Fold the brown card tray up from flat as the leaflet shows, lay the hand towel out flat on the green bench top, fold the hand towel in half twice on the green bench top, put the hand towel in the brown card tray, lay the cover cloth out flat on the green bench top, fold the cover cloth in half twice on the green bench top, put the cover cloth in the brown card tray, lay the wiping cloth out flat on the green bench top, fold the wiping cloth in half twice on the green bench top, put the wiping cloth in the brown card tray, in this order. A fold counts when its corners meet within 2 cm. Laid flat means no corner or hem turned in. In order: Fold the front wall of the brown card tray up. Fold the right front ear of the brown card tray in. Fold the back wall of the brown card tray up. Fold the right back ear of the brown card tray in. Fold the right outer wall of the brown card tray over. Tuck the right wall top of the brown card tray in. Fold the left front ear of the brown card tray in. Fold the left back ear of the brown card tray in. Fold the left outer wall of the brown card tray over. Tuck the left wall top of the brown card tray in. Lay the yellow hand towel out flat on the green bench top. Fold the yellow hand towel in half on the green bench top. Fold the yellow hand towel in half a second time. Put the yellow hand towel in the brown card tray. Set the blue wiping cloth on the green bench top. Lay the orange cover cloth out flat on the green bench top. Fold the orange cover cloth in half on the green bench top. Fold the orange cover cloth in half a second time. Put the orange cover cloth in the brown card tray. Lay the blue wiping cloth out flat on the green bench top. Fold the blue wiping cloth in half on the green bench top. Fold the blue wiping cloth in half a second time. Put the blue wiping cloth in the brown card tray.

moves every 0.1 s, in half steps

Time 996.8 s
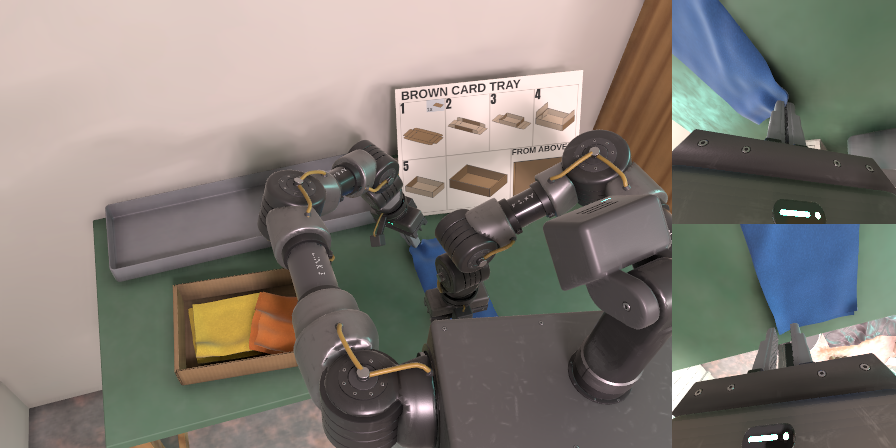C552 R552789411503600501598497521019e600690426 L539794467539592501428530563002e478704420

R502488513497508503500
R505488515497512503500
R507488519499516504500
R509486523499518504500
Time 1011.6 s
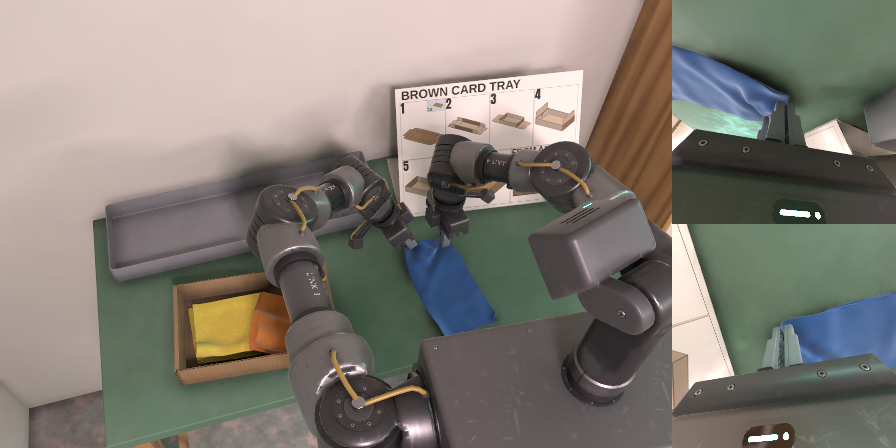C552 R555797469502600496535495407004e592700431 L537794466548587509467508594002e475704412

R505488497500500506500 L500488494499502504500
R508472497501500508500 L498476490499502507500
R508460494499500510500 L500468484501504508500
R509452492499500510500 L498464477499504510500
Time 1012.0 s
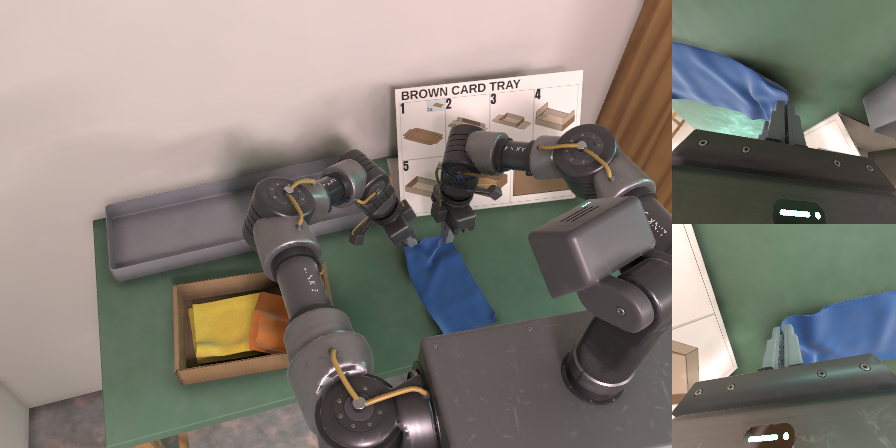C552 R557791468496600496535497407003e601695435 L537789464544590508468507594002e473700412

R512454489498500509500 L498468475498504509500
R512462489498500509500 L498474477
R509476489498500506500 L499484483499502504500
R505488494497500503500 L498492490
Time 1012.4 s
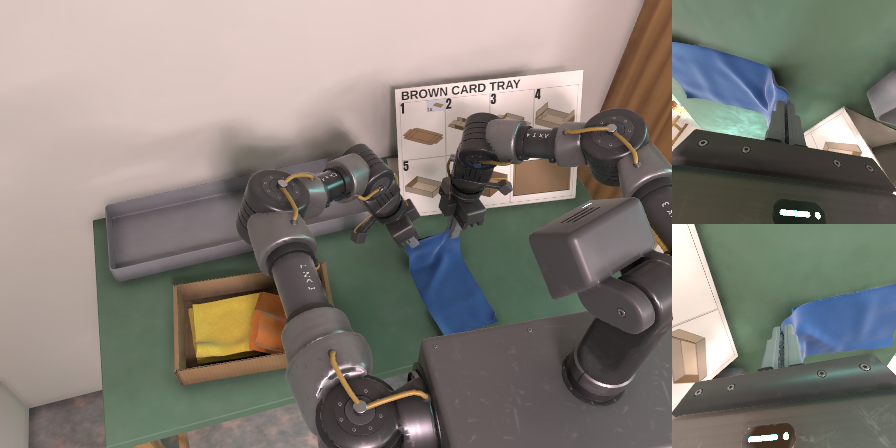C552 R558785466491599495536498407003e611690438 L537784460540591507469507595002e471695412

L498496496
hold
hold
R503500500
R504496495 L498496496
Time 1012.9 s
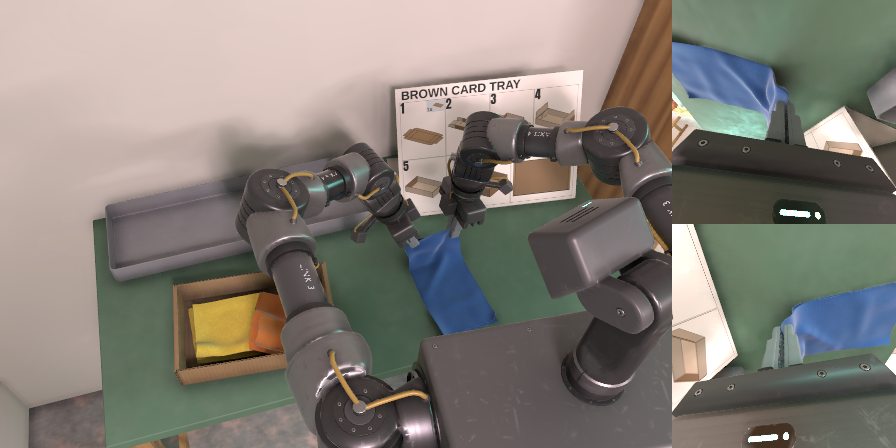C552 R558784466491599494536498407003e611689438 L537784460540591507469507595002e471694412

R505488491502500501500 L499486492
R507480482503500500500 L500476484
R510474477503500500500 L503468476
R511470469503500500500 L505462467502500501500e478470492
